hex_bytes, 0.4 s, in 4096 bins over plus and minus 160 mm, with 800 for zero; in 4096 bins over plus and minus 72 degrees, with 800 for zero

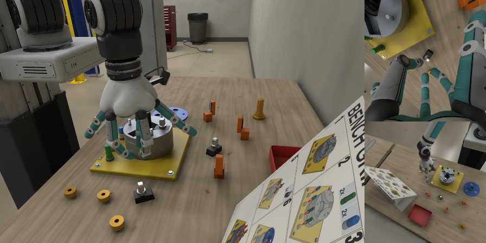R -99 273 421, 3 100 0, -4 0 -100, 25, tips 0 -21 146, 110 -35 132, 12 17 146, -12 17 146, -112 -37 129. Base. Camera 392, -2 46 89, 100 4 0

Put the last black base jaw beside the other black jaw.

8CE4276A77F97E6719D70800800800800800800800800800800800800800800800800800800
